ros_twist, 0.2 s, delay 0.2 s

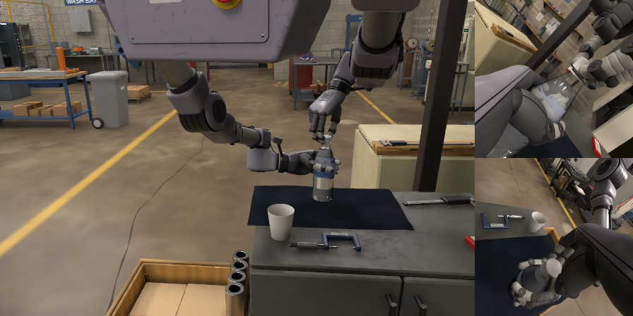R 537 -58 200, 0 0 -100, -87 50 0, 24, tips 11 30 124, 23 70 125, 5 69 125, -11 41 61, -27 38 55. L 525 -84 115, -22 -96 -14, -97 22 0, 27, tips 14 -25 122, 23 -69 124, 5 -64 124, -13 -72 121, -37 -91 108. Base. Camera -510 -259 515, 85 40 -34, 42 -91 -3

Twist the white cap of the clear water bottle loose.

right_twist: {linear: {x: -0.003, y: 0.002, z: 0.001}, angular: {x: 0.00, y: -0.01, z: -0.51}}
right_gripper: {position: 0.028}
right_thumb: {thumb_x: -0.002, thumb_y: -0.011, thumb_z: 0.002}
right_index: {index_x: 0.000, index_y: 0.008, index_z: -0.001}
right_middle: {middle_x: 0.000, middle_y: 0.000, middle_z: 0.000}
right_ring: {ring_x: 0.000, ring_y: 0.000, ring_z: 0.000}
right_little: {little_x: 0.000, little_y: 0.000, little_z: 0.000}
left_twist: {linear: {x: 0.000, y: 0.000, z: 0.000}, angular: {x: 0.00, y: 0.00, z: 0.00}}
left_gripper: {position: 0.011}
left_thumb: {thumb_x: 0.000, thumb_y: 0.000, thumb_z: 0.000}
left_index: {index_x: 0.000, index_y: 0.000, index_z: 0.000}
left_middle: {middle_x: 0.000, middle_y: 0.000, middle_z: 0.000}
left_ring: {ring_x: 0.000, ring_y: 0.000, ring_z: 0.000}
left_little: {little_x: 0.000, little_y: 0.000, little_z: 0.000}
cmd_vel: {linear: {x: 0.000, y: 0.000}, angular: {z: 0.00}}
